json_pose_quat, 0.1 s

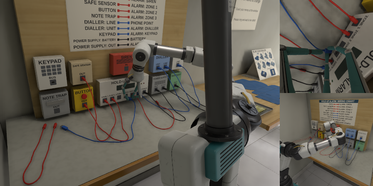R 673 -266 50, 33 -7 -94, 92 -20 34, 17, tips 0 -19 167, 12 4 201, -10 8 201. Base. Camera -79 362 495, 68 -63 -39, -66 -75 5
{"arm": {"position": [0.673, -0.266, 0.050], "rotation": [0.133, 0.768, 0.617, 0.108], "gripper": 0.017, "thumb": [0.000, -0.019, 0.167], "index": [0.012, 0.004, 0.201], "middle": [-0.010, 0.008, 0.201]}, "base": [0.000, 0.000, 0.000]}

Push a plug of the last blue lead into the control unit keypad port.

{"arm": {"position": [0.680, -0.265, 0.052], "rotation": [0.134, 0.814, 0.558, 0.092], "gripper": 0.002, "index": [-0.001, 0.002, 0.197], "middle": [0.003, 0.005, 0.197]}}
